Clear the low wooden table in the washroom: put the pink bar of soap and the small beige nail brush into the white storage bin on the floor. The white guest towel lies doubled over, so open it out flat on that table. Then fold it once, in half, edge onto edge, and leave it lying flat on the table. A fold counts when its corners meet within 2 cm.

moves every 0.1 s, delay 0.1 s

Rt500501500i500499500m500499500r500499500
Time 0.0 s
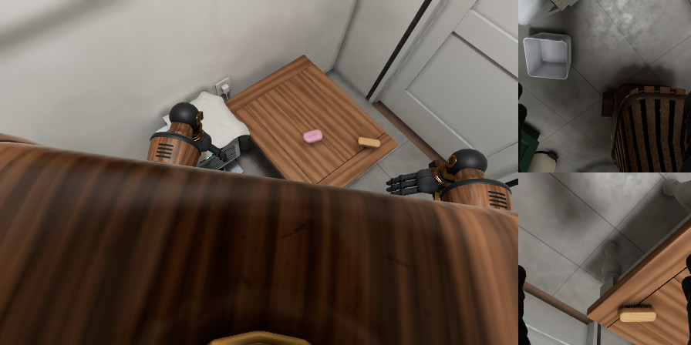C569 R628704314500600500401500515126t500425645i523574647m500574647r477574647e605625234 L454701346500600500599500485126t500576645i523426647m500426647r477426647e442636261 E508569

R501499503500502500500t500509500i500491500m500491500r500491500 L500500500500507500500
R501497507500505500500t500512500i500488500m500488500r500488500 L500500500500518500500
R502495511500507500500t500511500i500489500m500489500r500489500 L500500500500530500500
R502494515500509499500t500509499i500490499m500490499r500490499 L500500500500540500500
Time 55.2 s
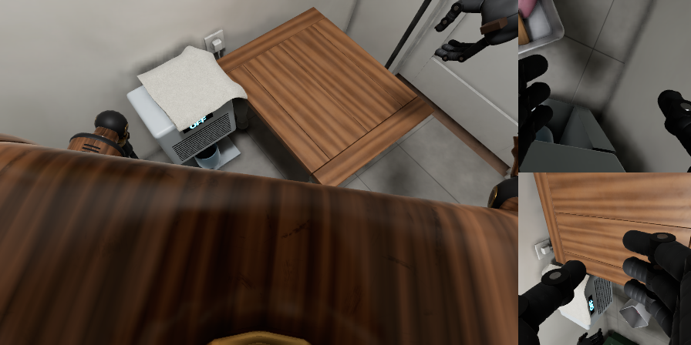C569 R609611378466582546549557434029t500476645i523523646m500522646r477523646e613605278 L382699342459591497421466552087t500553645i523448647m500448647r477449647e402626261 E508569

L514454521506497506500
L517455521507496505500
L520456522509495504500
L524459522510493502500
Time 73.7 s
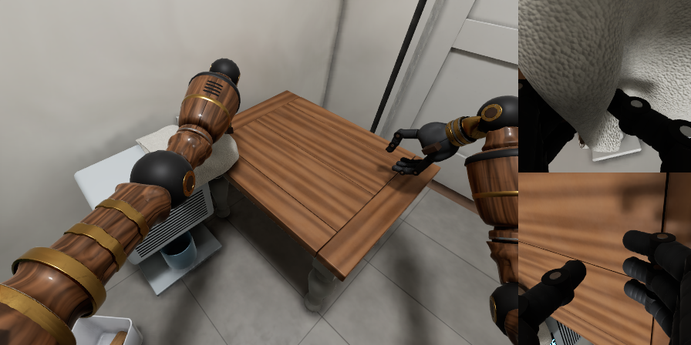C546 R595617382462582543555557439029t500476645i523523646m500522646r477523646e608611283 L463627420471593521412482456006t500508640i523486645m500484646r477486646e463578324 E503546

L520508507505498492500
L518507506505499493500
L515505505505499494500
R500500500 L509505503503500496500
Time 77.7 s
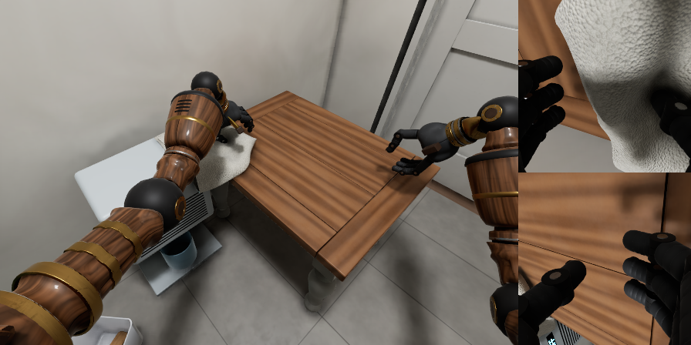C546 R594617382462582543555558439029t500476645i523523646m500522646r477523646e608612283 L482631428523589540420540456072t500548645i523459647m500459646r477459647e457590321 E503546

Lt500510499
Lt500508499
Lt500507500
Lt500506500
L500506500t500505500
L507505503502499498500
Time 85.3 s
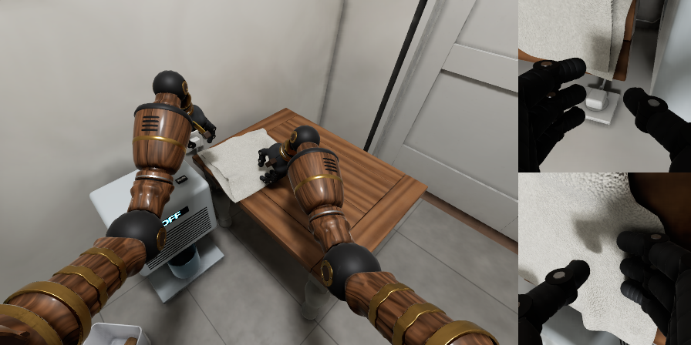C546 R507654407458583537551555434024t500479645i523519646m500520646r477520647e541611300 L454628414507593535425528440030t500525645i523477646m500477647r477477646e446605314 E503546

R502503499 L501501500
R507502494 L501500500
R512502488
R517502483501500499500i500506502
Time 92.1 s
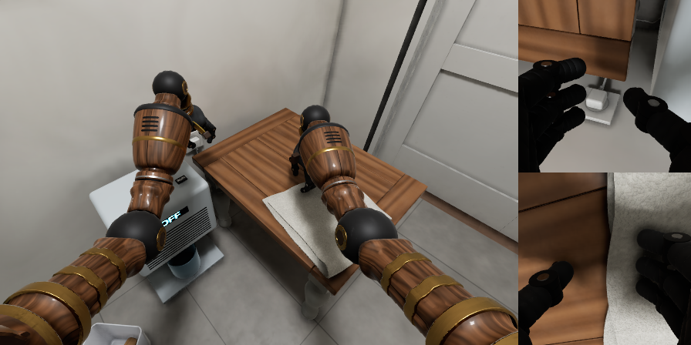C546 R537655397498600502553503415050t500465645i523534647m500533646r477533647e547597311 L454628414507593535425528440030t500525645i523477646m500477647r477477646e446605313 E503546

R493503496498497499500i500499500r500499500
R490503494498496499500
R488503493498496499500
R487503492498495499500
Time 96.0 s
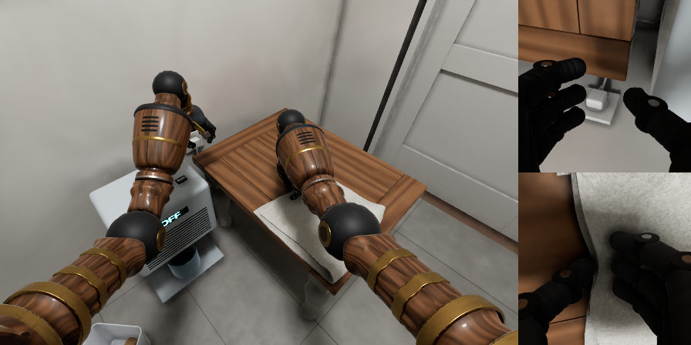C546 R530657387512598487565482426012t500483646i523513647m500513647r477513648e539595311 L454628414507593535425528440030t500525645i523477646m500477647r477477646e446605314 E503546

Ri500494500m500494500r500492499
Ri500494500m500492499r500492499
Rt500503499i500493499m500492499r500492499
Ri500493499m500492499r500493499
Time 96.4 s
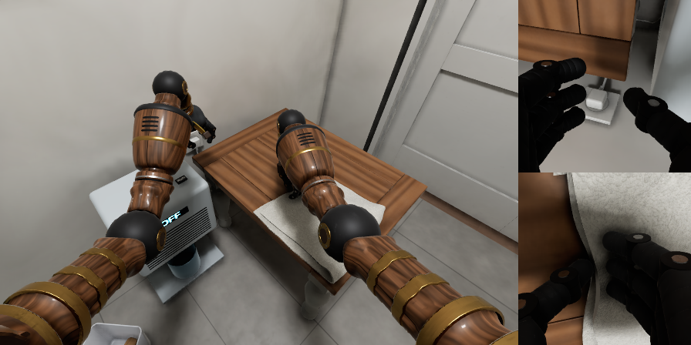C546 R530657386512598486565482426009t500481646i523507648m500508648r477507648e539596310 L454628414507593535425528440030t500525645i523477646m500477647r477477646e446605314 E503546

Rt500505498i500497499m500495498r500495498
Rt500511496i500496497m500493496r500493496
Rt500516494i500494497m500490495r500491495
Rt500517493i500494497m500489495r500491495
Rt500516494r500491496
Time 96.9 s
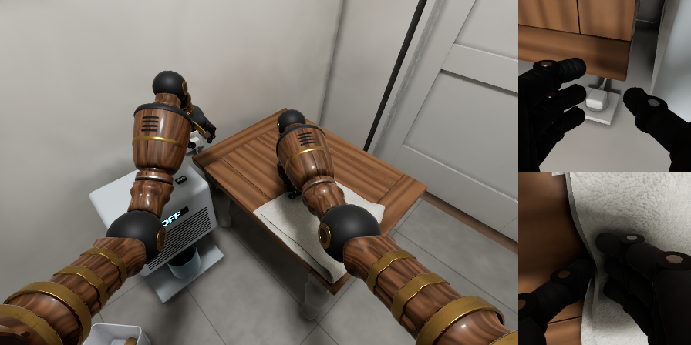C546 R530657386512598486565482426006t500483645i523502645m500507648r477504647e539596310 L454628414507593535425528440030t500525645i523477646m500477647r477477646e446605314 E503546

Rr500492497
hold
hold
R502497498502500502500
R504492497503500504500
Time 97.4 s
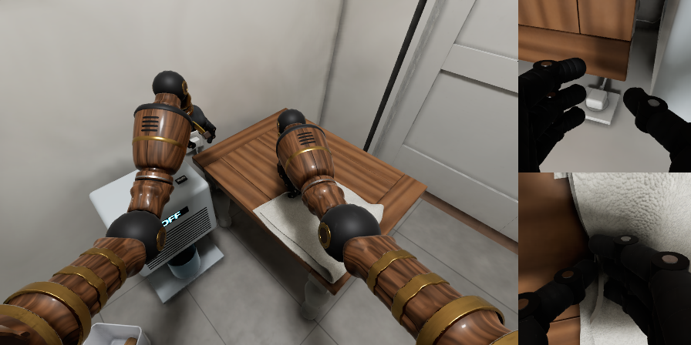C546 R530657387512598486565482426003t500485645i523498644m500507648r477503647e539596310 L454628414507593535425528440030t500525645i523477646m500477647r477477646e446605314 E503546

R505489495504500505500
R505487495505499506500
R505487495507499508500
R505488496508499508500
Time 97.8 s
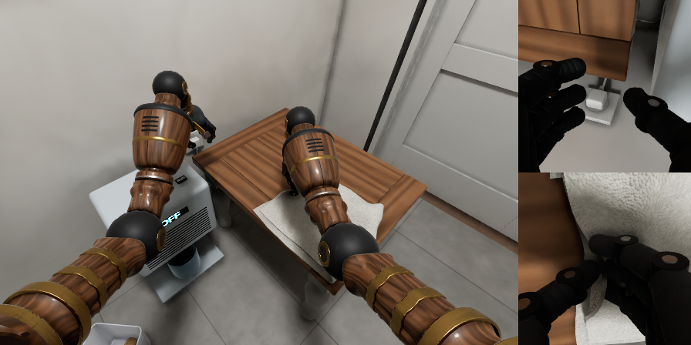C546 R531652385505600493566491426002t500487644i523498644m500507648r477501646e540604305 L454628414507593535425528440030t500525645i523477646m500477647r477477646e446605313 E503546

R504490496507500507500
R503492497506500506500
R502495498
R501498499501500501500
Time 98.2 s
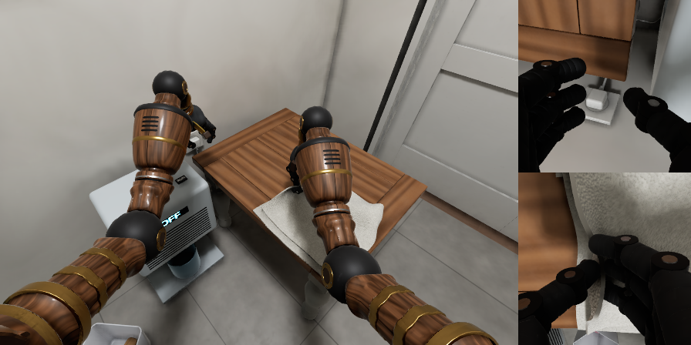C546 R533648384494600504567507426002t500488644i523498644m500507648r477500646e542612299 L454628414507593535425528440030t500525645i523477646m500477647r477477646e446605313 E503546

hold
Ri500499500
hold
hold
R504498495502500502500
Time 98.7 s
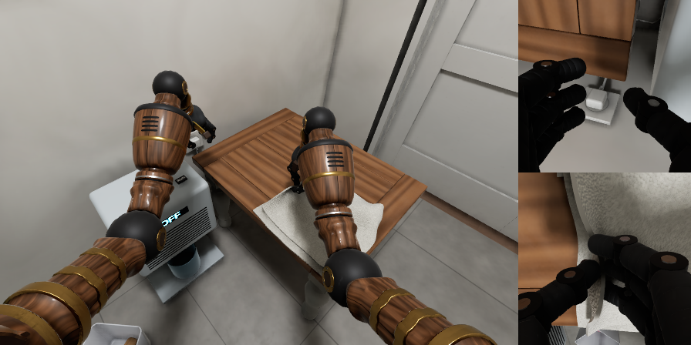C546 R533647384493600505567508426001t500488644i523497644m500507648r477500646e542613298 L454628414507593535425528440030t500525645i523477646m500477647r477477646e446605313 E503546

R510496489505500504500
R515495484507500505500
R518495481509500507500
R519497480510500508500r500495498
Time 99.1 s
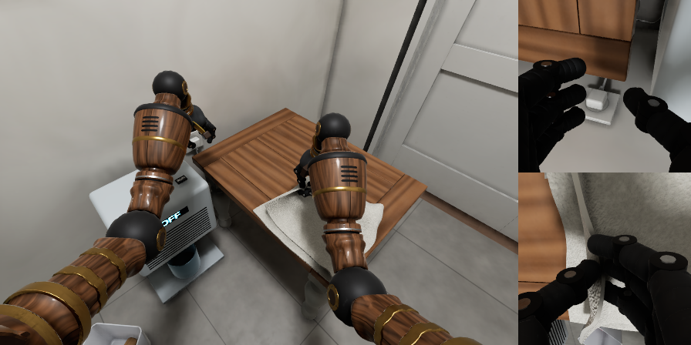C546 R538645379487598513566519427001t500488644i523497644m500507648r477500646e544619293 L454628414507593535425528440030t500525645i523477646m500477647r477477646e446605313 E503546

R520498479510500508500 L502500500
R521499478509500509500 L511503498498502498500
R521500478509500509500 L521507495497504495500
R521501478509500508500 L531511493496505493500
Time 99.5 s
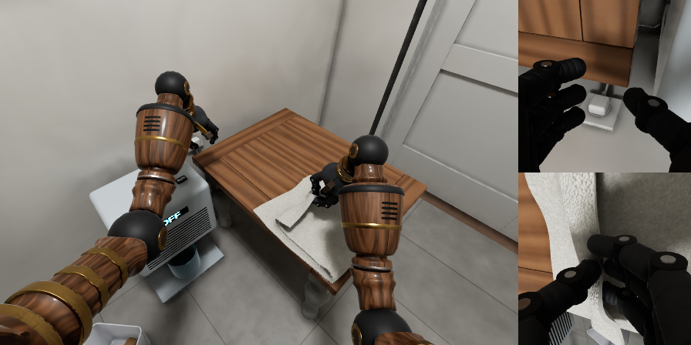C546 R546645370475593528562538431001t500488644i523497644m500507648r477499646e555630280 L457629413510594533424529441030t500525645i523477646m500477647r477477646e447604314 E503546

R520502478509500508500 L537515492495506492500
R520503479508499508500 L542515491495508491500
R521503478508499507500 L545515490495508490500
R521503478507500507500 L546514488494508489500
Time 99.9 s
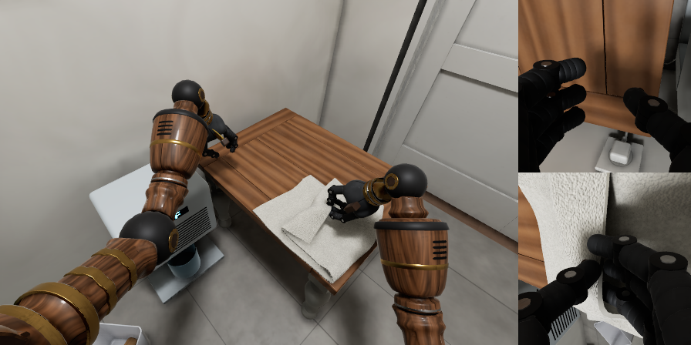C546 R555645360464585540557553438001t500488644i523497644m500507648r477498645e573637264 L475635409524594525422534447030t500525645i523477646m500477647r477477646e452605313 E503546

R520504478506500506500 L545512486494507489500
R520504478505500505500 L545511485494507489500
R520504478505500505500 L544511484494507490500
R520504479504500504500 L545509483494507490500
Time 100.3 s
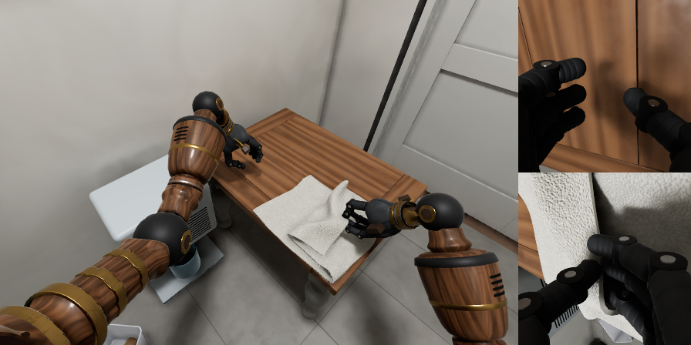C546 R564647351458577547552563443001t500488644i523497644m500507648r477498645e594635246 L495641403541590512423542452030t500525645i523477646m500477647r477477646e458604312 E503546

R520503479 L545507481493507489500
R520503479501499501500 L544506480493507489500
R519503479 L543504479494506490500
R517503481500500500500 L540503479494505490500
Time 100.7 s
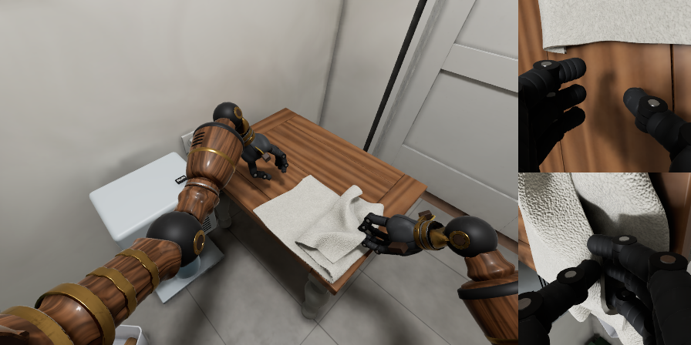C546 R573648341455575549551566445001t500488644i523497644m500507648r477498645e614625232 L515644394555583498425549455030t500525645i523477646m500477647r477477646e465603312 E503546

R514502485 L536503481494505491500
R507501492 L527502485495504493500
R502500498 L520501489497503495500
L511501494498502497500
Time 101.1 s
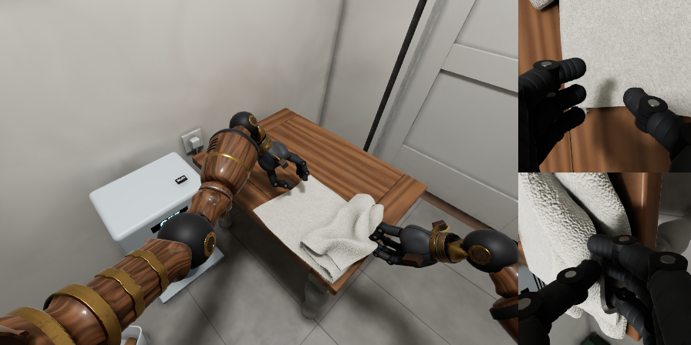C546 R577649336455575549550566445001t500488644i523497644m500507648r477498645e627614226 L529645387564576489428554456030t500525645i523477646m500477647r477477646e470602311 E503546

hold
hold
hold
hold
R505501494499500499500 L498505498502502500500t500498500
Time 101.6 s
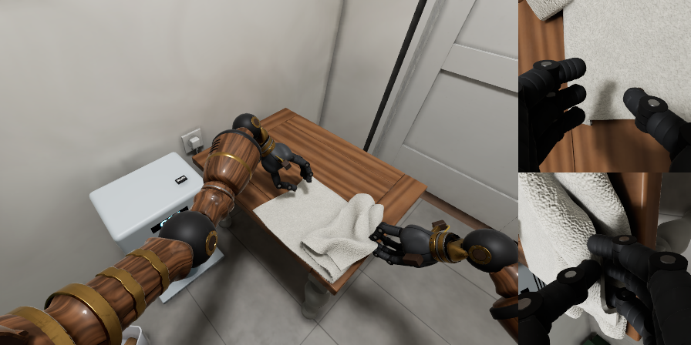C546 R577649336455575549550566445001t500488644i523497644m500507648r477498645e627614226 L532645385565574486429555456030t500525645i523477646m500477647r477477646e471601311 E503546

R510502489497500498500 L496511496504504500500t500494499i500502500m500503500r500502500
R515502484496500497500 L495514495505506501500t500498500m500502500
R518503480495500496500 L495514495505507501500t500495499m500503500
R519503479494500494500 L496514495504506501500t500501500m500500499
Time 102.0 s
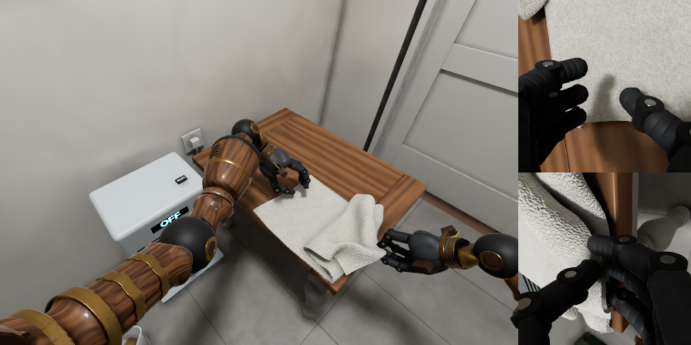C546 R582650331458579546553562442001t500488644i523497644m500507648r477498645e633605224 L530650384564576486425557465025t500521645i523478646m500479647r477478646e470603309 E503546

R518504479493499494500 L496514495504506501500m500499500
R518506479493499493500 L496510496504505500500m500499500
R518508480492500493500 L497507497503503500500
R518511481492500494500
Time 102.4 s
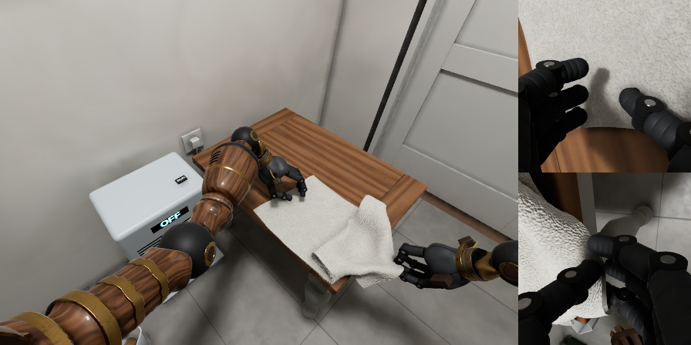C546 R591653321466587537559550436001t500488644i523497644m500507648r477498645e645583224 L528655382563577486423558474024t500521644i523479646m500479646r477479646e470605308 E503546

R517515482493500494500 Lt500503501
R517516482493499493500 Lt500505501
R517516482493499494500m500488495 Lt500506501
R515518484494500495500 Lt500506502
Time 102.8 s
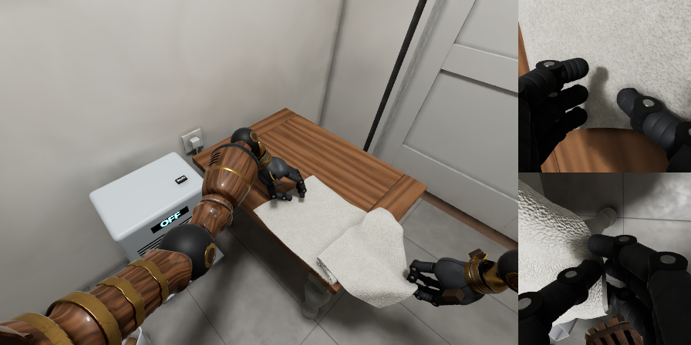C546 R598660313475593527563537432001t500489644i523497644m500507648r477498645e649572227 L528656382562577486422558475023t500519644i523479646m500479646r477479646e470606308 E503546

R512521486496500496500 Lt500507502
R510524489498500498500
R508526491499501499500 Lt500508502
R507527493 Lt500508502
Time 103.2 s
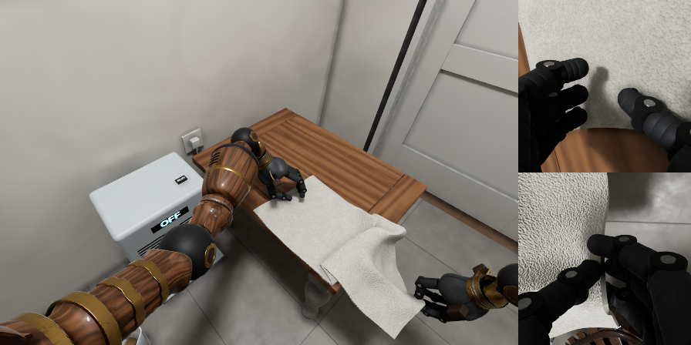C546 R604670307479595522564531430001t500489644i523497644m500508648r477498645e646579222 L528655382562577486422558475023t500520644i523479646m500479646r477479646e470606307 E503546

R505528494499500499500 Lt500509503
R502529497 Lt500509503
R499529501500500499500 Lt500509503
R498529503
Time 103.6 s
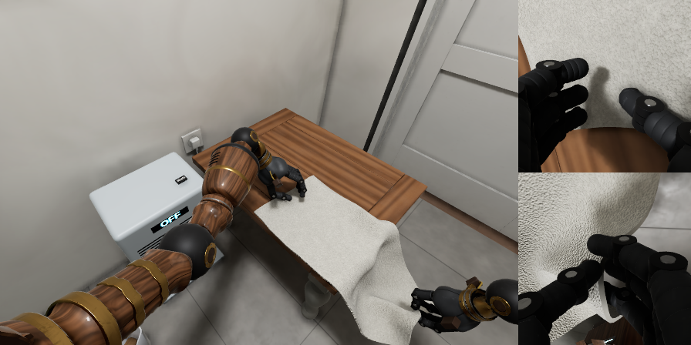C546 R605683306479595521564530429001t500489644i523497644m500508648r477498645e637597214 L528655382562577486422558475024t500521644i523479646m500479646r477479646e470606308 E503546

R497528503499500499500 Lt500509502
R497525503
R498521502499501499500 Lt500510502
R499512501
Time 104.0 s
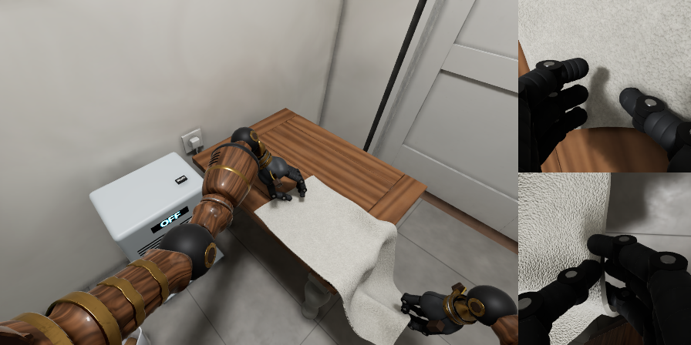C546 R604694307480596521565528429001t500489644i523497644m500508648r477498645e623614213 L528655382562577486422558475025t500521645i523479646m500479646r477479646e470606308 E503546

R499503500500500499500
R500500500
Lt500510502
Lt500511502
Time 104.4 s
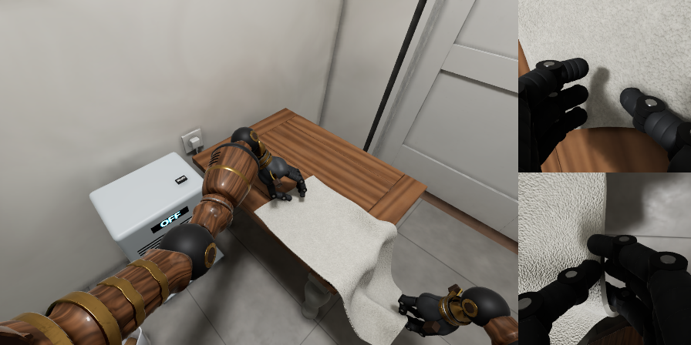C546 R604697307481596520565528429001t500489644i523497644m500508648r477498645e620617213 L528655382562577486423558475025t500522645i523479646m500479646r477479646e470606308 E503546

hold
hold
hold
hold
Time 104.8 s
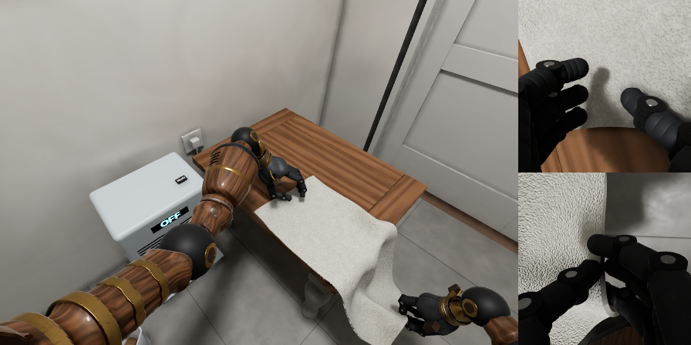C546 R604697307481596520565528429001t500489644i523497644m500508648r477498645e620617213 L528655382562577486423558475026t500522645i523479646m500479646r477479646e470606308 E503546

hold
hold
hold
hold
